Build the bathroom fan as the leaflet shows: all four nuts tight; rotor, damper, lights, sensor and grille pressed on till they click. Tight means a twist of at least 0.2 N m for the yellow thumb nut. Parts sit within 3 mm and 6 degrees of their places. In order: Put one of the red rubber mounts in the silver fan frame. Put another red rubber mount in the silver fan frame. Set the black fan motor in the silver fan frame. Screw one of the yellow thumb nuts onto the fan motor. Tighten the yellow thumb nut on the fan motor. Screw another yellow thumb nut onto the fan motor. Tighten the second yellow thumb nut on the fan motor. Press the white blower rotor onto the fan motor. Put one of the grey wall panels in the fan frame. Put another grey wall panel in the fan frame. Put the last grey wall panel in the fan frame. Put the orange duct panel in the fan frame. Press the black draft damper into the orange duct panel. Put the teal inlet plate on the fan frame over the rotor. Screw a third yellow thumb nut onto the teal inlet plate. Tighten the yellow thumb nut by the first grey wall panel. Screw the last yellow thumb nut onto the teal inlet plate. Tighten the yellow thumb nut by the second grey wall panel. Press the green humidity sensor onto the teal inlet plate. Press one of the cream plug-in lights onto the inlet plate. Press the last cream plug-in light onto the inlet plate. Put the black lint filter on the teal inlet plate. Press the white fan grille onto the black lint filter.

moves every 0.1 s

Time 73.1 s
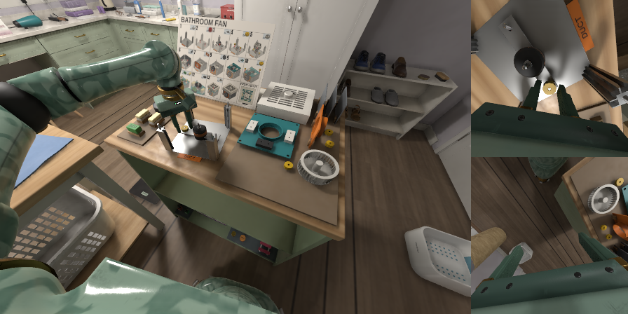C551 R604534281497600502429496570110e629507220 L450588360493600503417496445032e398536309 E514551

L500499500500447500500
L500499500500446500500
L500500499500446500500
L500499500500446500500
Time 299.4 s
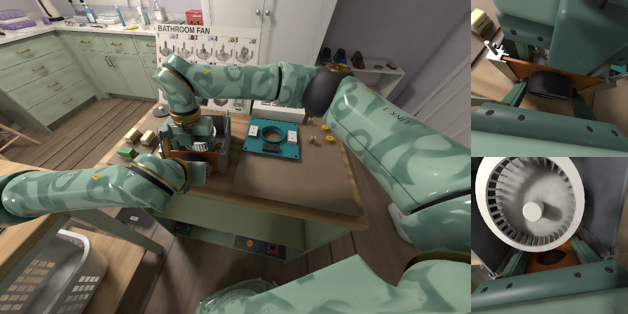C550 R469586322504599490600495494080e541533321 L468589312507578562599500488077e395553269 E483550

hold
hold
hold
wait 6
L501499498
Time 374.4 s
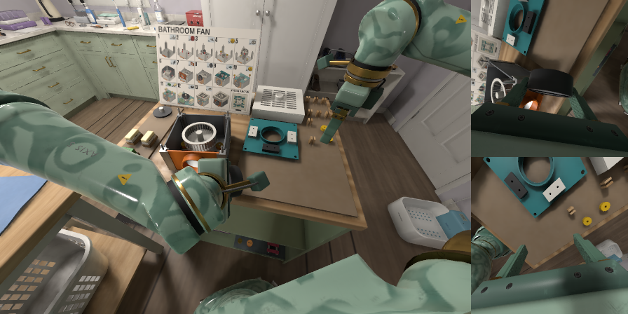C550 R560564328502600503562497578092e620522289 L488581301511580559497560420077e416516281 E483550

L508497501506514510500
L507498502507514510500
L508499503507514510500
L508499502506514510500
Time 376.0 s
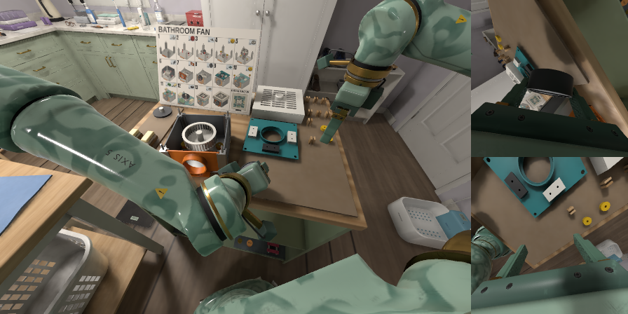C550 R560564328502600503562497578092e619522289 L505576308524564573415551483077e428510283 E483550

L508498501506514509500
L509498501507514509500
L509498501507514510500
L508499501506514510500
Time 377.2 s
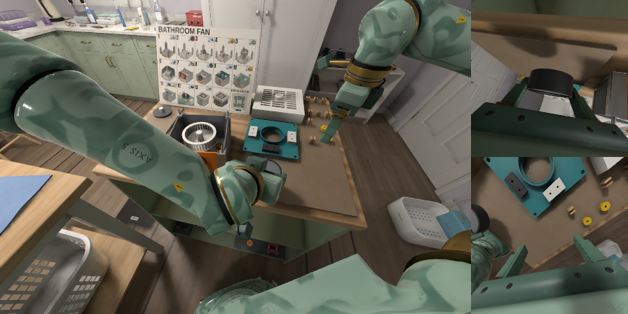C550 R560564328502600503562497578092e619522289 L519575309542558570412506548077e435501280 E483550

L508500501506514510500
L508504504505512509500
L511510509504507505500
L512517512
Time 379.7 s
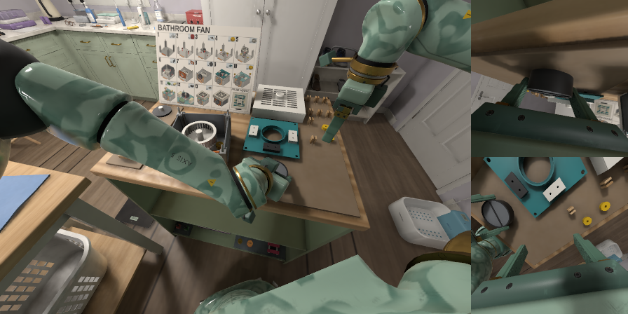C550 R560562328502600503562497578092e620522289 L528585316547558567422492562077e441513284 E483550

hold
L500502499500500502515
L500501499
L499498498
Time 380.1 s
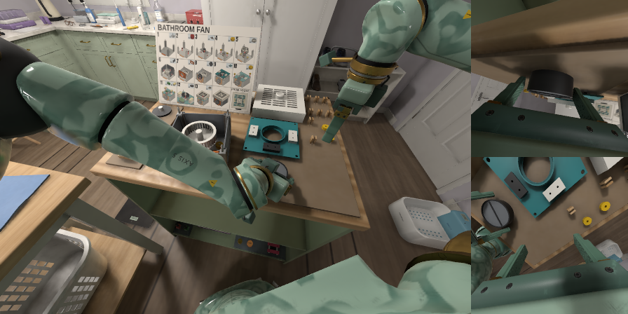C550 R560562328502600503562497578092e620522289 L528585316546558567422491562092e441513284 E483550

L497494495
L493491491500500500500
L491488488
L487484485
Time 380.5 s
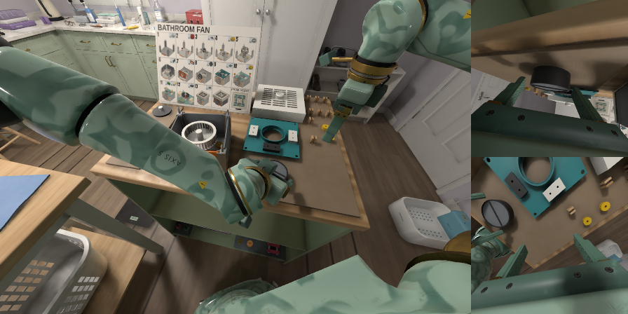C550 R560562328502600503562497578092e620522289 L525582312546559567422491562092e439509283 E483550

L483482482
L480483482
L479485483
L478487483
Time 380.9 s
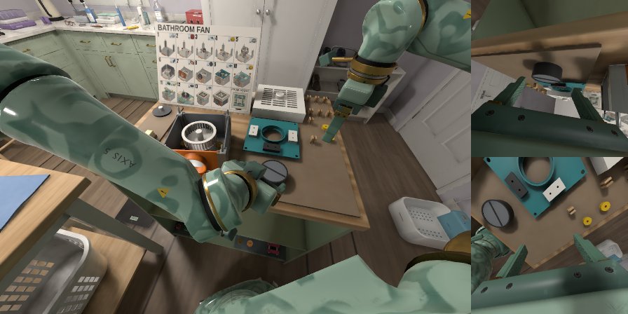C550 R560562328501600503562497578092e620522289 L516574304546558567422491562092e432502280 E483550

L476486483
L475486484
L476487485
L479489487
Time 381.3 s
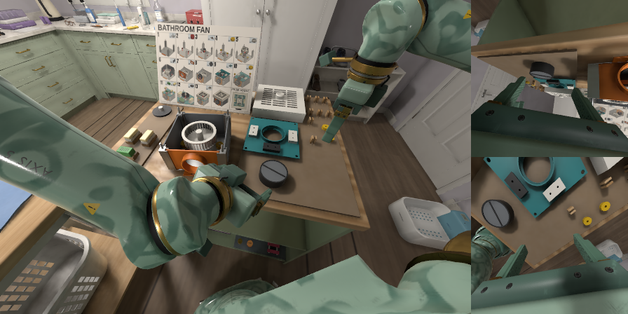C550 R560562328502600503562497578092e620522289 L507570299546558567422491562092e422497275 E483550

L482491489
L487494492
L493497495
L497499497
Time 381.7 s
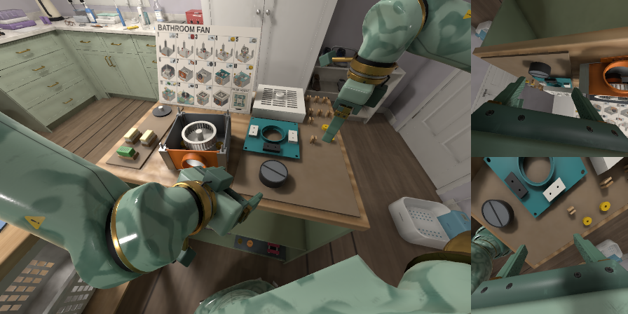C550 R560562328502600503562497578092e620522289 L502567295546559566422491562092e416494272 E483550

L499499499
hold
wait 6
R498501498
R494503497
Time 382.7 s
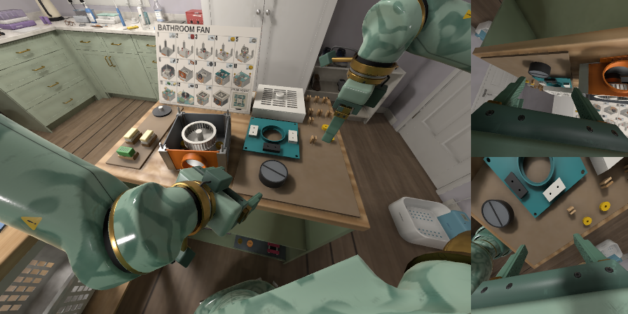C550 R560562328502600503562497578092e620522289 L501567295546559567422491562092e416494272 E483550

R488506494
R482508491500500500504
R477511488
R473513487500500500497e488496513
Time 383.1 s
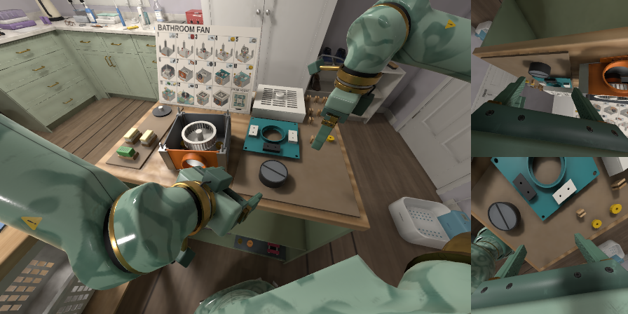C550 R553566324502600503562496578096e617522292 L501567295546559567422491562092e416494272 E483550

R471514487
R471514486
R470515486
R470514487
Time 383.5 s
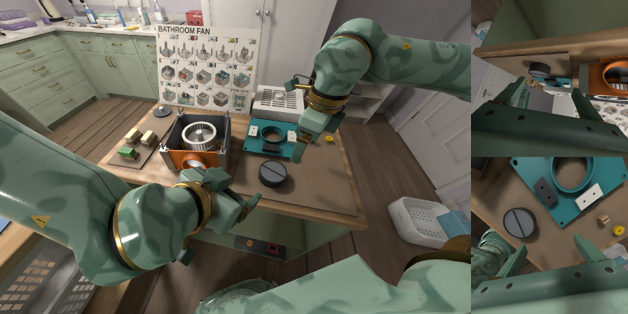C550 R540573319502600503562496578092e610522300 L501568295546559567422491562092e416495272 E483550

R469514487500501501500
R470514487500501501505
R474518488
R479523490500500500497
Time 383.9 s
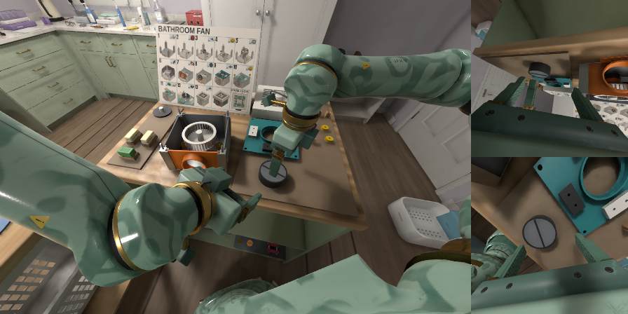C550 R528580314502600503563496578097e601524308 L501568295546559567422491562092e416495272 E483550

R487525493
R494523497
R499516499
R500509500
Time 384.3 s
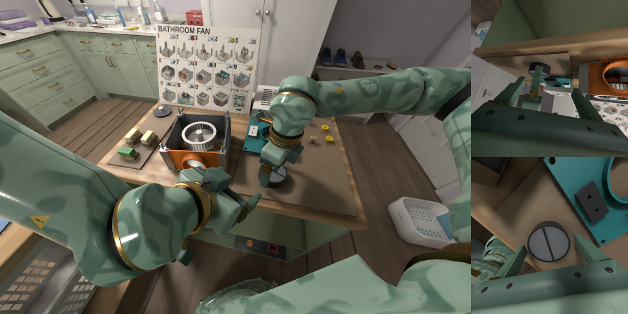C550 R524589312502600503563496578094e597529311 L501568295546559566422491562092e416495272 E483550

hold
hold
hold
R500500499500500500497
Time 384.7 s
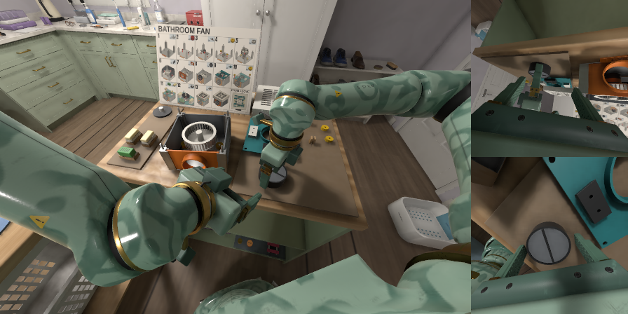C550 R524590312502600503563496578094e597530311 L501568295546559567422491562092e416495272 E483550

hold
R500500499500500500497
R500499500
R500499500500500500497
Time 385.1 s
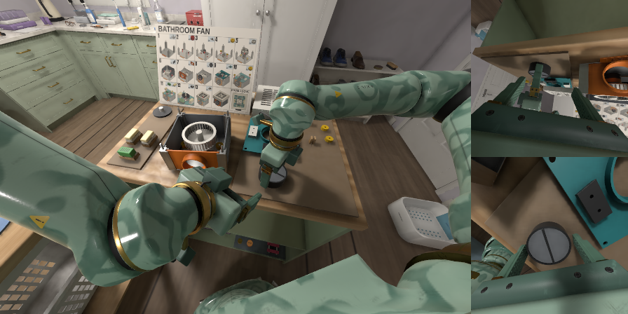C550 R524590312502600503563496578085e597530311 L501568295546559567422491562092e416495272 E483550

hold
R500499499500500500497
hold
R500500500500500500497
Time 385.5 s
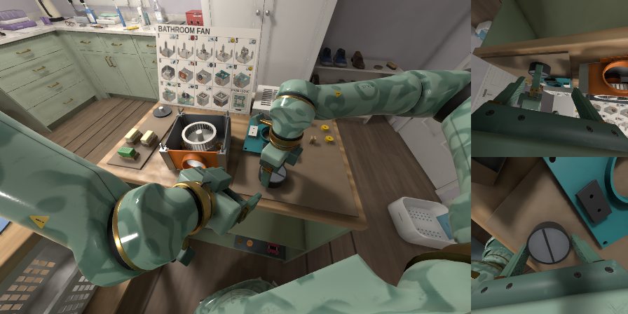C550 R524590312502600503563496578079e597530311 L501568295546559567422491562092e416495272 E483550

R500500500
R500500500500500500497
hold
R500499499500500500497
R500499499
R500499500501500500497
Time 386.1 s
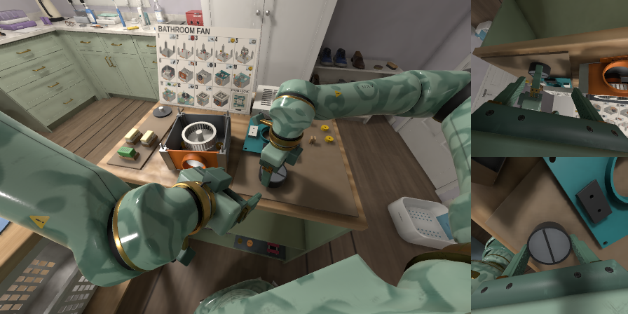C550 R524590312502600503563497578077e597530311 L501568295546559567422491562092e416495272 E483550

R500500500
hold
hold
R500498499
R500496499500500500497
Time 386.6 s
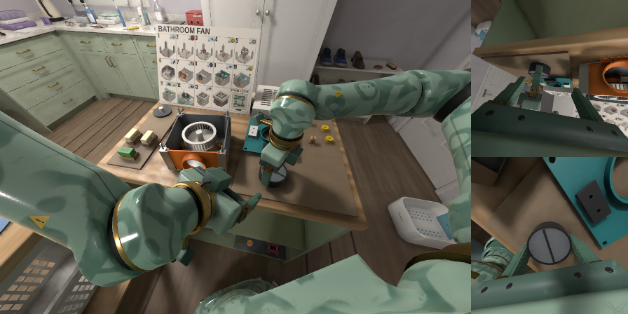C550 R524590312502600503563496578077e597530311 L501568295546559567422491562092e416495272 E483550

hold
hold
hold
R500500500500510500500
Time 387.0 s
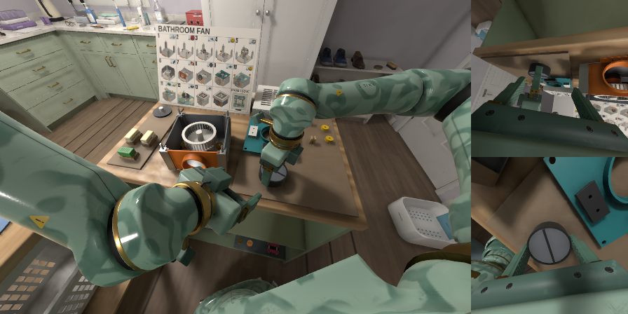C550 R524590312502600503564496577077e597529311 L501568295546559567422491562092e416495272 E483550

R500500500500521500500
R500499499500533500500
R500499499500542500500
R500499500500546500500e501505500
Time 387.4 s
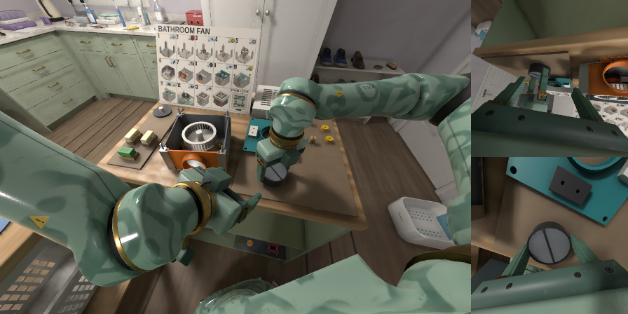C550 R524589313503600502594496535077e597532311 L501568295546559567422491562092e416495272 E483550

R500499499500548500500
R500499500500547500500
R500500500500548500500
R500500500500547499500
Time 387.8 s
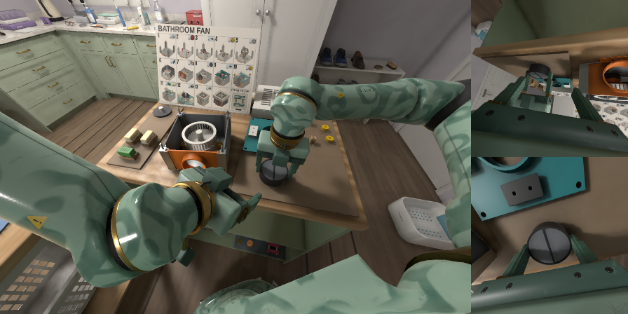C550 R525589313504600499594496466077e597535311 L501568295546559566422491562092e416494272 E483550

R500500499500547499500
R500500499500547500500
R500500499500548500500
R500499499500548500500
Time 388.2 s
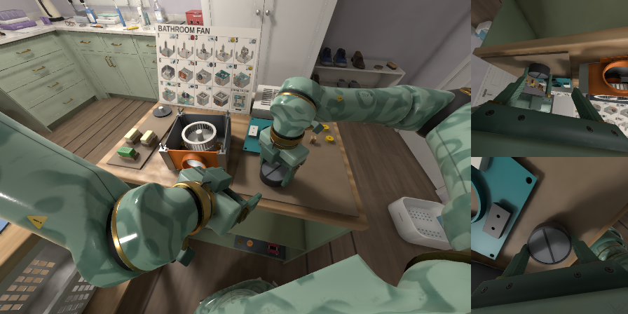C550 R525589313503600496551496414077e597539311 L501568295546559567422491562092e416494272 E483550

R499499500500547500500
R499500500500547500500e499507500
R500500500500548499500
R500499499499547499500
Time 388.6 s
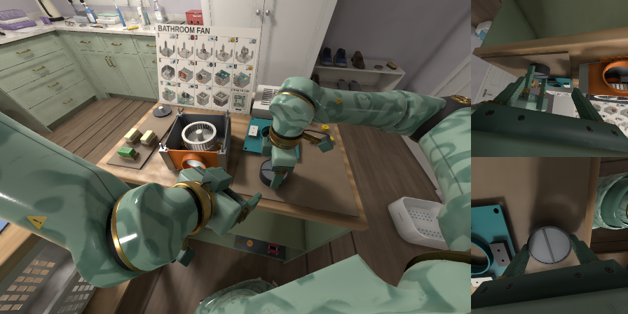C550 R525589313500600495483496402077e596542311 L501568295546559566422491562092e416494272 E483550

R500499500500545500500
R500500500500537500500e498518497
R500500499500527500500e495529496
R500500499500515500500
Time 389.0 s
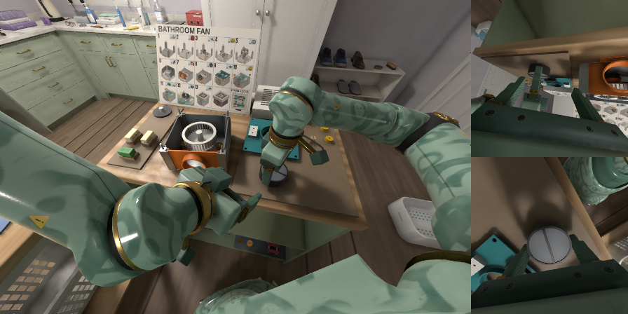C550 R525589313498600495439495421077e595550310 L501568295546559567422491562092e416495272 E483550

hold
R500499500
hold
hold
R500501500500500500500e499504499
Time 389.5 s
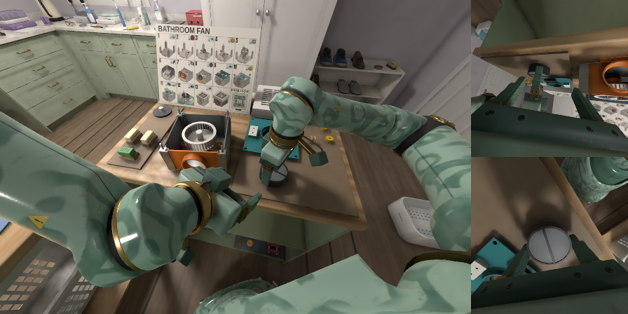C550 R525589313498600496437495422077e595552309 L501568295546559567422491562092e416495272 E483550

R500502500
R500502499
R500500499500500500517
hold
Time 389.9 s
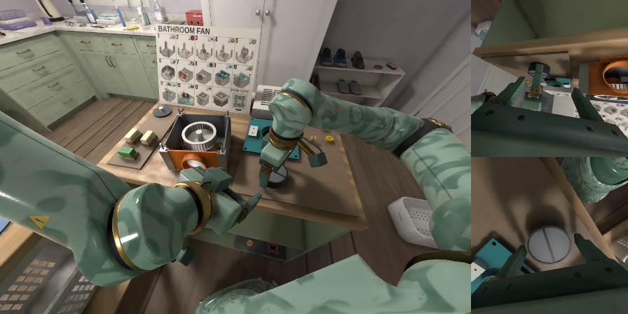C550 R525590313498600495437495422094e595554309 L501568295546559567422491562092e416495272 E483550

hold
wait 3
R500496499
R500492499
R500486500
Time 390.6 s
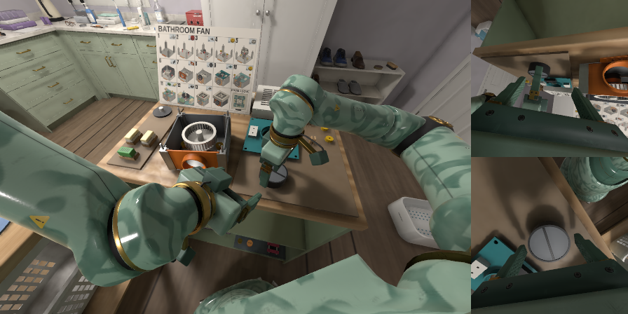C550 R525588313498600495437495422094e594553310 L501568295546559567422491562092e416495272 E483550

R500479500500500500503
R498474502500497500500
R496473505500494500490
R494479508500489500500
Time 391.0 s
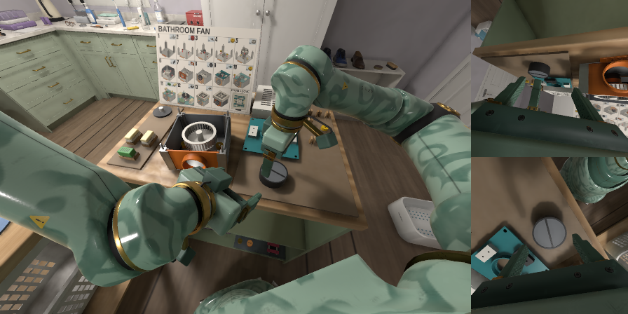C550 R524578314498600496442495419087e593547312 L501568295546559567422491562092e416495272 E483550

R493485510500485500495
R491489511500483500500
R490489512500482500495
R490490512500482500500
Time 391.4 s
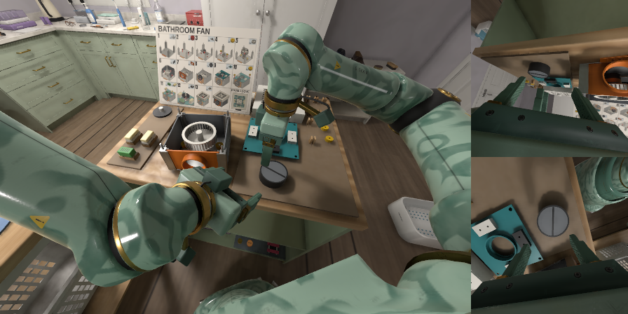C550 R520573319499600495465495407077e589541315 L501568295546559567422491562092e416495272 E483550

R490490512501482500495
R490489513501483500500
R490488513500483500495
R490489512500483500500
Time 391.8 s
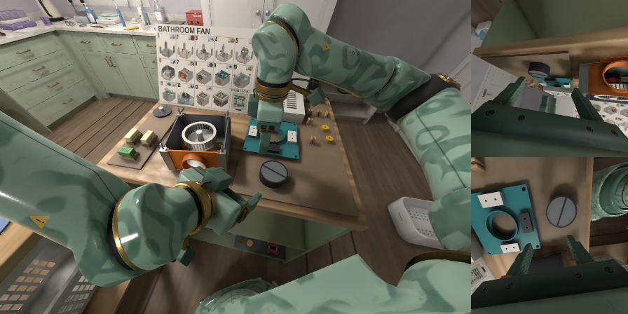C550 R516569324501600495486495401067e585535317 L501568295546559567422491562092e416495272 E483550

R489490511500482501495
R489490511500482501500
R490489512501482500495
R490489513501483500500
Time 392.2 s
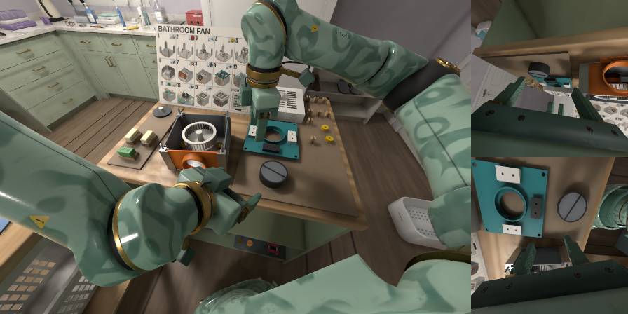C550 R511564330502600495516495401057e580530319 L501568295546559567422491562092e416495272 E483550

R490490513500483501495
R490490513500483501500
R490490512501482500494
R488492513501482501500
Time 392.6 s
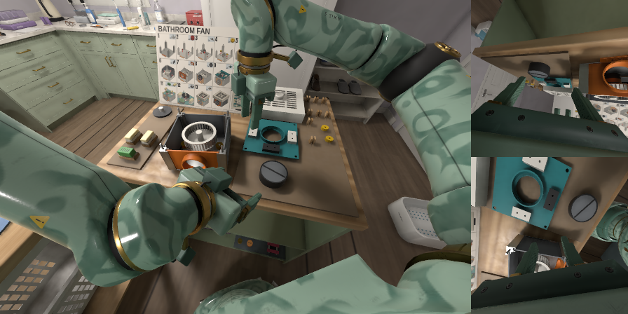C550 R507561335502600496538495408046e575525320 L501568295546559567422491562092e416495272 E483550

R485495514501483502494
R483497516501483503500
R481499517502483504494
R481501516502483504500
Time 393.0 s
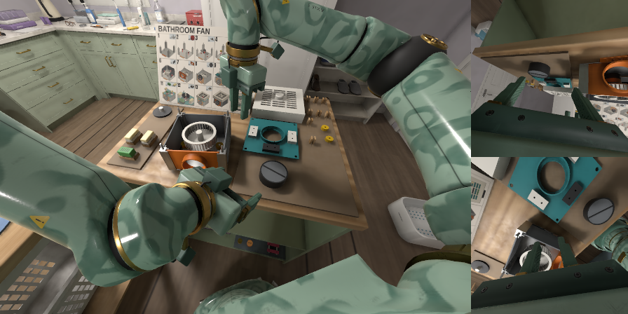C550 R500559342499600497560498420034e569523321 L501568295546559567422491562092e416495272 E483550

R481501515501483504494
R481501516501483504500
R481501517502483504494
R480502516502483504500
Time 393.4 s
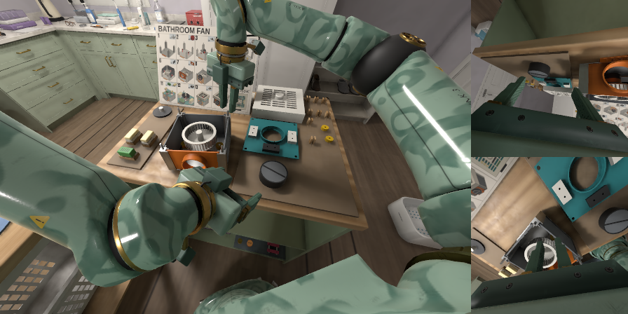C550 R491560350494600498580503441022e562522321 L501568295546559567422491562092e416495272 E483550

R480501516501483505494
R480501517501483505500
R481502518502483504494
R480502517502483504500
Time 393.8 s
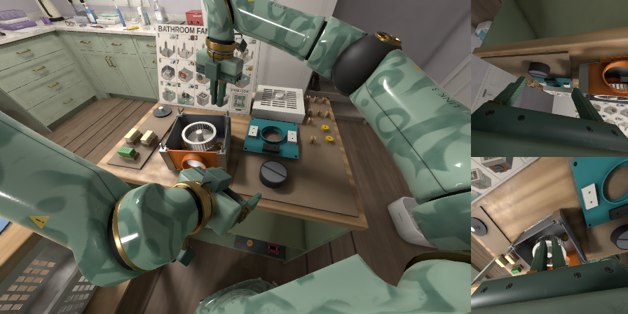C550 R482561357489599497592509463010e553522321 L501568295546559567422491562092e416495272 E483550

R479501516502483504497
R479501516501483504500
R481503516501484504495
R484510513501486504500
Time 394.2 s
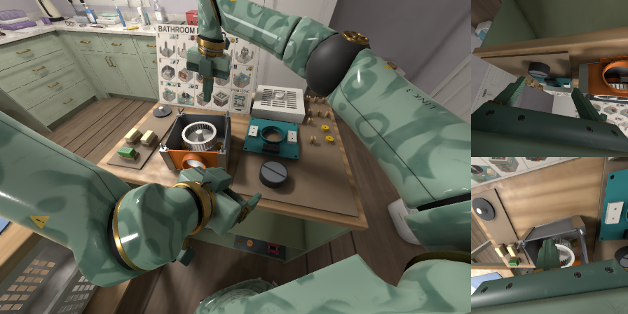C550 R474562364485599494598515486000e540521320 L501568295546559567422491562092e416495272 E483550

R487519509502489503500
R492530505501494502500
R496536502
R499534499
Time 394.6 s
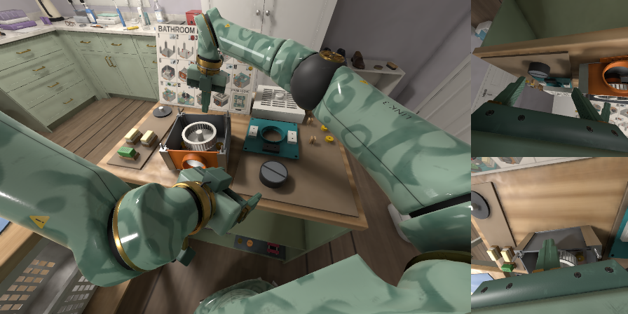C550 R471575366483598494598517494000e534528319 L501568295546559566422491562092e416495272 E483550

R500527497
R500517497
R500510498
hold
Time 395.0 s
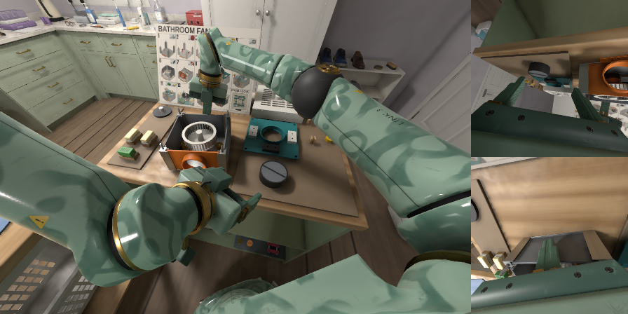C550 R471582365483598494598517494000e536533320 L501568295546559567422491562092e416495272 E483550

hold
R501499500
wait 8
L503501501
L506502503
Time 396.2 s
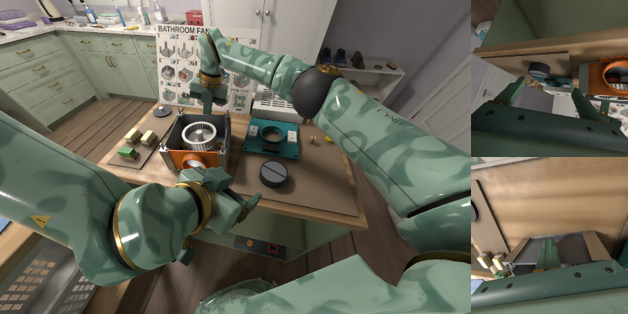C550 R471582365483598494598517494000e536533320 L502568296546559567422491562092e417495273 E483550

L512505507500499500500
L517508510
L520510513499498499500
L522511514
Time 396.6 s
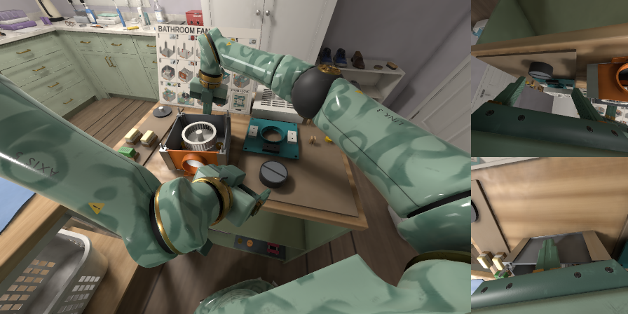C550 R471582365483598494598517494000e536533320 L508571300545559567421492561092e423498277 E483550

L523511514500498499500
L523511514
L523511514500499500500
L523513514500499500500
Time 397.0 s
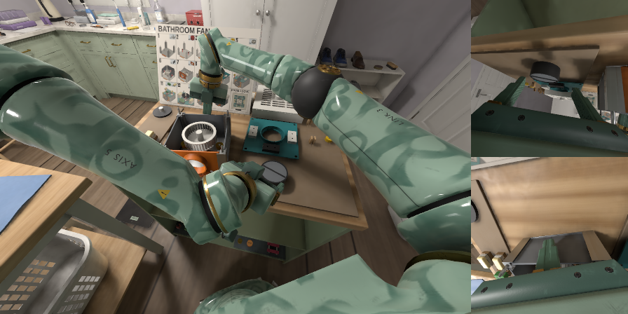C550 R471582365483598494598517494000e536533320 L518576306544559568420493559092e433503281 E483550

L521515515500499499500
L518516516
L514515516
L511514515
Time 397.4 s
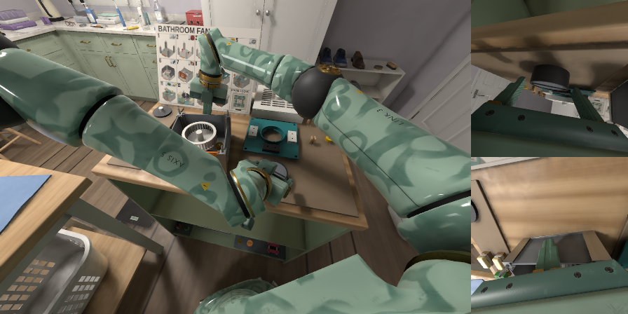C550 R471582365483598494598517494000e536533320 L525582312544559568419493558092e440510284 E483550

L508511511
L505506507
L502503502
hold
